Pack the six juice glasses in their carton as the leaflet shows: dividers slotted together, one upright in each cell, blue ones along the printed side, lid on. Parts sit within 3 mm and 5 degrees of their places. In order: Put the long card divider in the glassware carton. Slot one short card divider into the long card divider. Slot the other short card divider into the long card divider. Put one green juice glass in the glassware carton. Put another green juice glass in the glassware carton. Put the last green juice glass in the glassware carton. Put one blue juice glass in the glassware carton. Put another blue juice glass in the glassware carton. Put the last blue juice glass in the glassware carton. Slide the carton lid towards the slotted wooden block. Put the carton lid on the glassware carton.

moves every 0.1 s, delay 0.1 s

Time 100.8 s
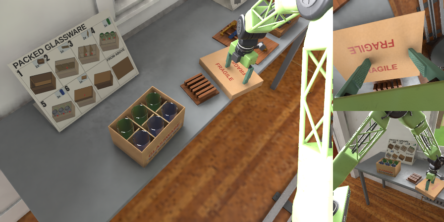C556 R577717447500600500554500416102e581569369

hold
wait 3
R499499499
R499493498
R500486497502501501500
R502484496505501502500
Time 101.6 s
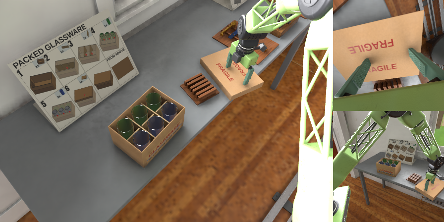C556 R577717446500600500552500414104e581567368

R504490492508500505500
R506497489511500507460
R507499488511501507460
R506499489510501506460
R504500491509501505463
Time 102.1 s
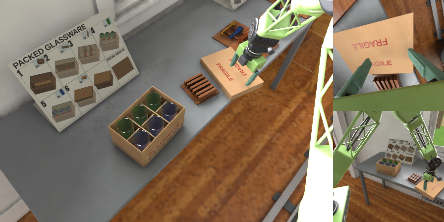C556 R579712442491598515550518415093e586559360

R505500491508501505500
R504500493507501504500
R504499494506500503500
R502500494505500503500
R503500494505500503500
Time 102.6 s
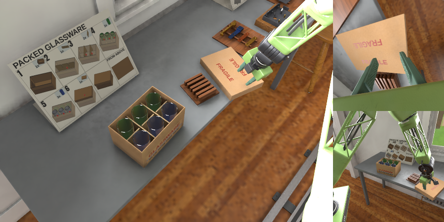C556 R581712437484595528547532418056e590555355

R503500495505500503500
R503500495505501503500
R503499496504501503500
R503499495504500502500
R503500495505500502500
